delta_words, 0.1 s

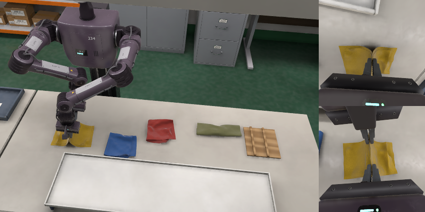R -434 1259 1078, -13 87 -48, -99 -14 3, 4. L -436 1262 984, -14 98 16, -99 -14 3, 4. Base. Camera 2130, 2 72 69, 100 -3 0

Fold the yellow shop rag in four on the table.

R left 1 up 6 away 1 tipaway 0 close 4 L up 6 near 1 tipaway 0 close 1 B500500500
